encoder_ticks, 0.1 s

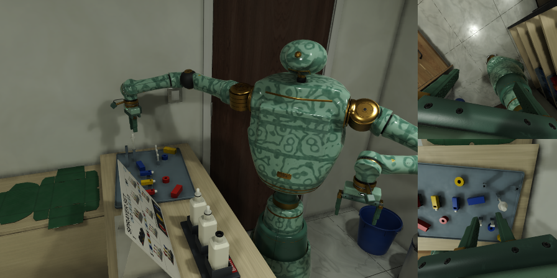R joints 79 111 -88 62 131 -98 13, 129 -778 1066, 1 1 -100, -54 -84 -1, 34. L joints 46 74 -61 144 103 -108 101, 269 282 991, 0 0 -100, 0 -100 0, 110. Torso joints 408. Base. Camera 1287 182 1694, -82 -38 -42, -43 90 1
2947,3311,1044,2756,3541,930,2199,34,2568,2893,1355,3682,3220,819,3196,110,408,0,0,2048

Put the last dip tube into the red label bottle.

2963,3268,1009,2621,3554,934,2103,34,2569,2892,1354,3682,3221,818,3196,110,408,0,0,2048
